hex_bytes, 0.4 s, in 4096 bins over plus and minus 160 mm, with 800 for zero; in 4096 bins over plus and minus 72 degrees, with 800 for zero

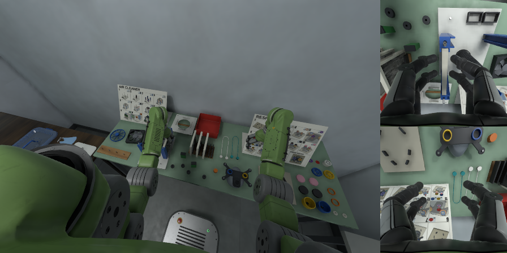R 386 673 380, 0 100 0, -96 0 27, 78, tips 18 -47 146, 18 47 147, -18 47 147, -18 -47 147. L -158 723 446, -1 100 0, -98 -1 21, 24, tips 18 20 146, 18 -20 146, -18 -20 146, -18 20 146. Base. Head 16 52. Camera 883, 0 79 62, 100 0 0

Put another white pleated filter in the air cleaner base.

80080080080080080061080080080080080080080080080080080080077C4946CD7FE7FD81ECF3800800800800800800800800800800800800800800800800800
